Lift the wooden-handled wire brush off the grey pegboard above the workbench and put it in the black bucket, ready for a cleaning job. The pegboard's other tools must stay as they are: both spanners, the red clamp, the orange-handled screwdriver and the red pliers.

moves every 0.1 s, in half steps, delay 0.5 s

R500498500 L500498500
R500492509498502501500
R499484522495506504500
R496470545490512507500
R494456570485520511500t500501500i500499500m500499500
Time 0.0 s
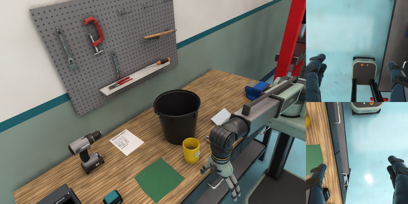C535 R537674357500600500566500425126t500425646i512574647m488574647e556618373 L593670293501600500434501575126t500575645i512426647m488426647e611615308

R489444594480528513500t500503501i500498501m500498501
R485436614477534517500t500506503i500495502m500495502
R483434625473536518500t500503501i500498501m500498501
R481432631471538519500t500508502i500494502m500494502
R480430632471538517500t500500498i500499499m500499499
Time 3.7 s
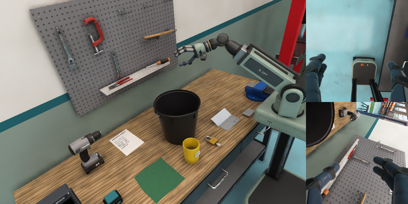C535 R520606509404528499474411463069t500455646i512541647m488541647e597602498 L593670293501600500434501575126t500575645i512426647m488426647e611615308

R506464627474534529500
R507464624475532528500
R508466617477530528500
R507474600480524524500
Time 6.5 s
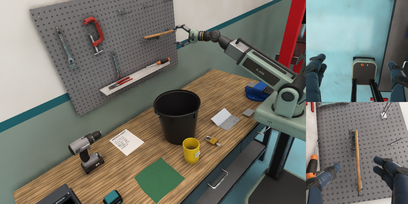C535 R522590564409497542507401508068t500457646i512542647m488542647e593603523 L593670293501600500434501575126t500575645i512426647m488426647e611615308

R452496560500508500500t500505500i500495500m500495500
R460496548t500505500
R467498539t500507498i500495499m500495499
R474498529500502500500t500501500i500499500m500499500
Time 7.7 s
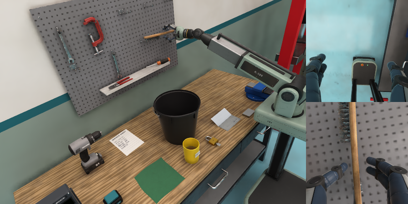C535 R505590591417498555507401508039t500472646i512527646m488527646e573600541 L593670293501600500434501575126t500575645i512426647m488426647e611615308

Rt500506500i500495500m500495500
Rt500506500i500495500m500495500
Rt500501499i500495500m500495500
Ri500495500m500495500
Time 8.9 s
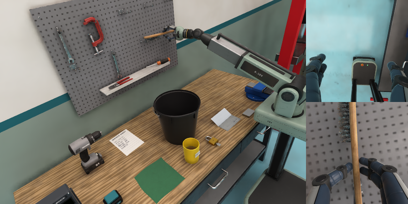C535 R505590591417498555507401508012t500483645i512512647m488512647e573600542 L593670293501600500434501575126t500575645i512426647m488426647e611615308

hold
Ri500483492
R501494497
R499484498
R499470498
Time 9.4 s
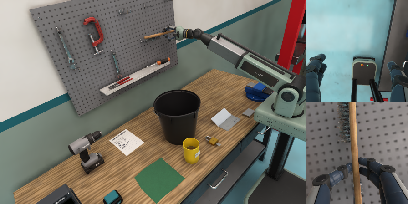C535 R505590591417498555507401508008t500484645i512509646m488510646e573600542 L593670293501600500434501575126t500575645i512426647m488426647e611615308

R499456498
R501450497
R508446492
R515450485
R528458470
R540470456
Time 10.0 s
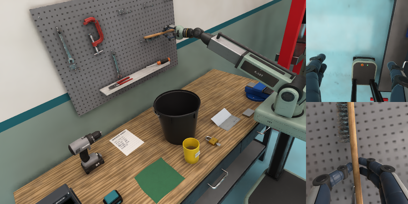C535 R505588591417498555507401508008t500485645i512509646m488510646e573599542 L593670293501600500434501575126t500575645i512426647m488426647e611615308

R547480444501500497500
R550484436501498493500
R546492431504496481500
R538496428509494470500
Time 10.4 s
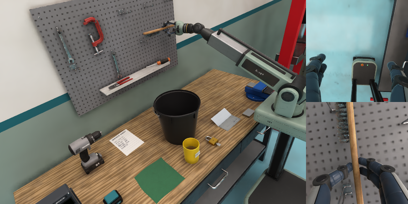C535 R506581590417498555507401507008t500485645i512509646m488510646e573593541 L593670293501600500434501575126t500575645i512426647m488426647e611615308

R527506422511494460500
R515514415512492453500
R506522410511492451500
R499528404510492449500
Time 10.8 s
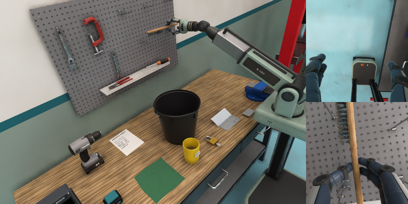C535 R513578582417500555505400507008t500485645i512509646m488510646e579590535 L593670293501600500434501575126t500575645i512426647m488426647e611615308

R496532401511492451500
R494536398510492449500
R492538394511490451500
R490538393510490449500
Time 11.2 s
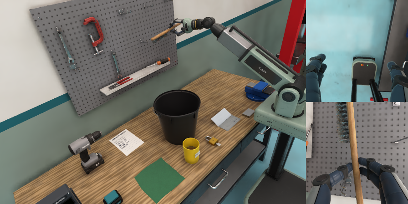C535 R516580571416514552484401501008t500485645i512509646m488510646e584585526 L593670293501600500434501575126t500575645i512426647m488426647e611615308

R487536392510490449500
R486532390512490449500
R487532392513490450500
R487534392511490451500
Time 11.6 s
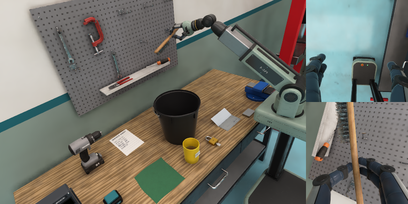C535 R516586556420533550459409494008t500485645i512509646m488510646e582580515 L593670293501600500434501575126t500575645i512426647m488426647e611615308

R485534393511490451500
R483534394510490449500
R487536396510490449500
R488538398510490449500
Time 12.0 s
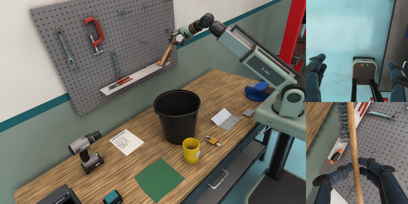C535 R514592539429550549437423486008t500485645i512509646m488510646e576577503 L593670293501600500434501575126t500575645i512426647m488426647e611615308

R488542398510490449500
R485546397510490449500
R482548396513490450500
R482548396513490450500
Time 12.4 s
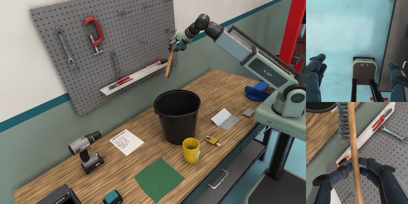C535 R512598523441564549421443478008t500485645i512509646m488510646e568574489 L593670293501600500434501575126t500575645i512426647m488426647e611615308

R484546404513492455500
R487542416513494459500
R492536433510494469500
R497528449507496477500
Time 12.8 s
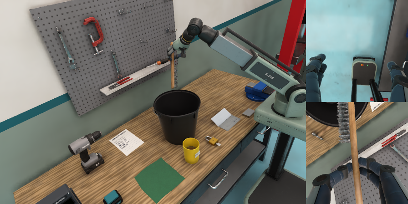C535 R511605508456574551410467471008t500485645i512509646m488510646e558574476 L593670293501600500434501575126t500575645i512426647m488426647e611615308

R500518470
R502508484
R501502493500500496500
hold
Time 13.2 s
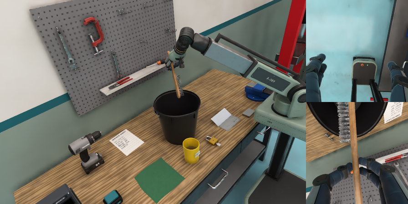C535 R508613494472579555407491465008t500485645i512509646m488510646e547577462 L593670293501600500434501575126t500575645i512426647m488426647e611615308

hold
Ri500482491
R500500500
R497512503
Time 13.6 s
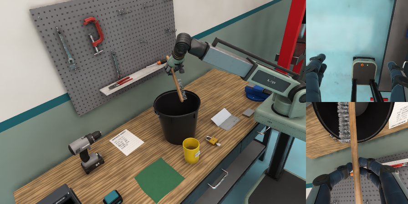C535 R508616489478579557407499464008t500485645i512509646m488510646e543579456 L593670293501600500434501575126t500575645i512426647m488426647e611615308

R495528504
R494554507496500500500
R495578509490500498500
R496604511485500496500
R496624511480502494500
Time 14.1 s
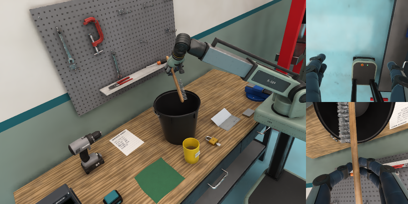C535 R508616489479580557407500464008t500485645i512509646m488510646e542579456 L593670293501600500434501575126t500575645i512426647m488426647e611615308

R498638510477502493500
R500642509474502492500
R500644509477502493500
R500642509482502495500
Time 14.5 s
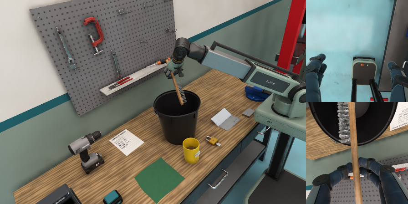C535 R507623490479580555407500464008t500485645i512509646m488510646e542585457 L593670293501600500434501575126t500575645i512426647m488426647e611615308

R500642509488502497500
R502638504
R502628504
R502616504
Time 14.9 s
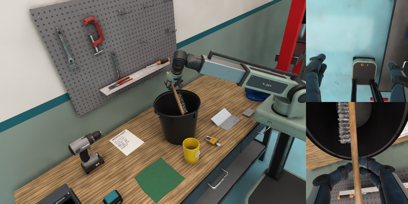C535 R507643491482587547406500465008t500485645i512509646m488510646e540599463 L593670293501600500434501575126t500575645i512426647m488426647e611615308

R500600504
R498584505
R499570507
R499558507
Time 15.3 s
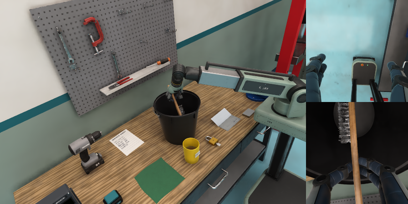C535 R506665493485590540406499466008t500485645i512509646m488510646e539616467 L593670293501600500434501575126t500575645i512426647m488426647e611615308

R500548504
R501540502
R501532502
R499526503
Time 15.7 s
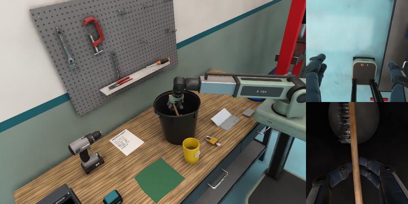C535 R506682493485591540406499466008t500485645i512509646m488510646e540630468 L593670293501600500434501575126t500575645i512426647m488426647e611615308

hold
hold
hold
R502500499
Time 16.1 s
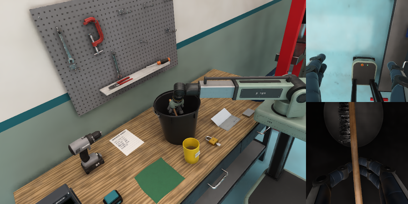C535 R506691494485591539406499466008t500485645i512509646m488510646e540637469 L593670293501600500434501575126t500575645i512426647m488426647e611615308

hold
R502498499
hold
hold
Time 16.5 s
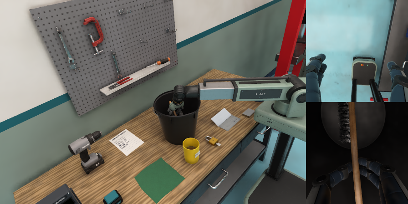C535 R506694495485591539406499466008t500485645i512509646m488510646e539640469 L593670293501600500434501575126t500575645i512426647m488426647e611615308

Rt500511496i500490496m500491497
Rt500501500i500499500m500499500
Rt500498500i500502500m500502500
Rt500496500i500504500m500504500
Rt500490499i500514499m500513499
Rt500480500i500522500m500522500
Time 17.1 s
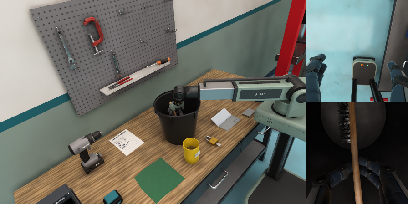C535 R506694495485591539406499466008t500485645i512509646m488510646e539640469 L593670293501600500434501575126t500575645i512426647m488426647e611615308

Rt500487500i500518500m500518500
hold
hold
hold
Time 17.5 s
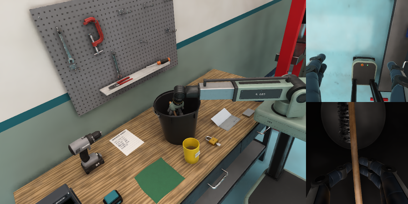C535 R506694495485591539406499466015t500481645i512513647m488513646e539640469 L593670293501600500434501575126t500575645i512426647m488426647e611615308

R501492497
R501478493
R504458485
R509438476
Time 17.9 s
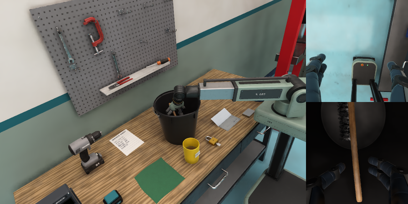C535 R506694495485591539406499466049t500466645i512532647m488533646e539640469 L593670293501600500434501575126t500575645i512426647m488426647e611615308

R513414470
R517392464
R519372459t500493500i500507500m500507500
R519360454
R519354450t500489500i500511500m500511500
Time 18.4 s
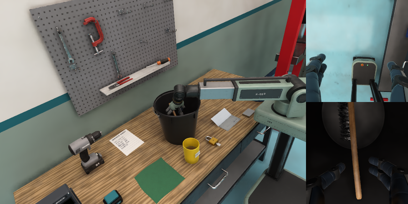C535 R506692494485591539406499466050t500466645i512533647m488533646e540638468 L593670293501600500434501575126t500575645i512426647m488426647e611615308

R519352450t500483500i500518500m500517500
R521354449t500490500i500510500m500510500
R525356452t500484500i500516500m500516500
R524368455t500492500i500508500m500508500
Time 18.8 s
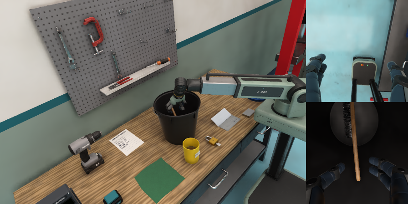C535 R508678489485591539406499466053t500465645i512534647m488534646e541626464 L593670293501600500434501575126t500575645i512426647m488426647e611615308

R520382461t500484500i500517500m500517500
R513402466t500494500i500506499m500506499
R508424473t500487500i500513499m500513499
R503448481
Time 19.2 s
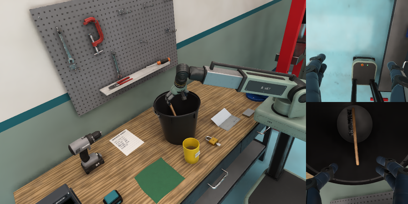C535 R511656481484591539406499466084t500449645i512550647m488550647e543608458 L593670293501600500434501575126t500575645i512426647m488426647e611615308

R502470490t500494500m500507500
Rt500498500
hold
hold
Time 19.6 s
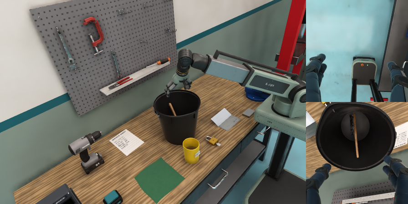C535 R514637475485591539406499466114t500434646i512566647m488565647e545592453 L593670293501600500434501575126t500575645i512426647m488426647e611615308

hold
hold
hold
hold
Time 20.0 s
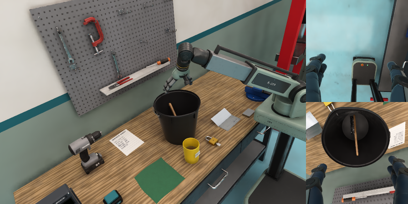C535 R514631473485591539406499466126t500425646i512574646m488574646e545587451 L593670293501600500434501575126t500575645i512426647m488426647e611615308

hold
hold
hold
hold
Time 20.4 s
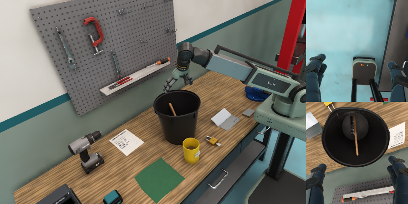C535 R514631473485591539406499466126t500425646i512574646m488574647e545587451 L593670293501600500434501575126t500575645i512426647m488426647e611615308

hold
hold
hold
hold
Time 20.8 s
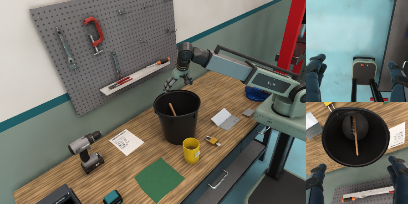C535 R514631473485591539406499466126t500425646i512574646m488574647e545587451 L593670293501600500434501575126t500575645i512426647m488426647e611615308

done
